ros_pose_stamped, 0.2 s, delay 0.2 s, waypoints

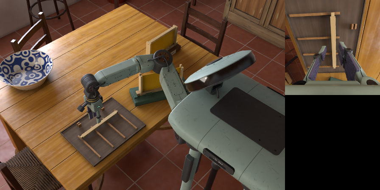R 666 178 102, -1 0 -100, 100 -6 -1, 36. Camera -221 766 1406, 47 -49 -74, -72 -70 1
pose: {position: {x: 0.6661, y: 0.1778, z: 0.1019}, orientation: {x: -0.729, y: -0.685, z: 0.003, w: 0.001}}
gripper: {position: 0.0360}

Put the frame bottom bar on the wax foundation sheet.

pose: {position: {x: 0.6719, y: 0.2198, z: 0.0700}, orientation: {x: -0.713, y: -0.701, z: 0.000, w: 0.001}}
